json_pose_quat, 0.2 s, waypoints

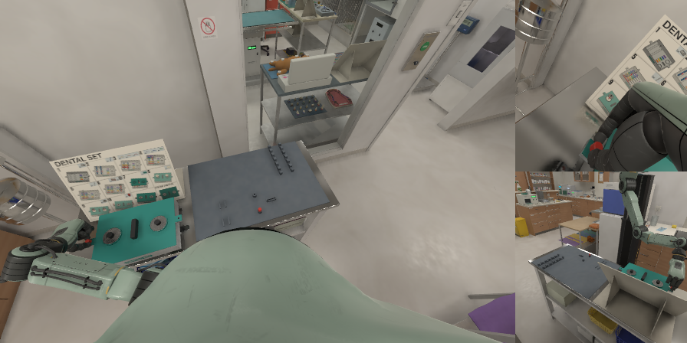R 373 628 945, 4 1 -100, 95 32 4, 2, tips 19 41 148, 22 70 150, 8 54 76, -13 51 67. Base. Camera 101 -8 1699, 57 -6 -82, -11 -99 0
{"arm": {"position": [0.373, 0.628, 0.945], "rotation": [0.014, 0.584, 0.812, 0.015], "gripper": 0.002, "thumb": [0.019, 0.041, 0.148], "index": [0.022, 0.070, 0.150], "middle": [0.008, 0.054, 0.076], "ring": [-0.013, 0.051, 0.067]}, "base": [0.000, 0.000, 0.000]}

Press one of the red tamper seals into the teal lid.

{"arm": {"position": [0.373, 0.628, 0.940], "rotation": [0.014, 0.584, 0.811, 0.015], "gripper": 0.000, "thumb": [0.021, 0.057, 0.143], "index": [0.024, 0.054, 0.144], "middle": [0.008, 0.053, 0.077], "ring": [-0.013, 0.051, 0.068]}}
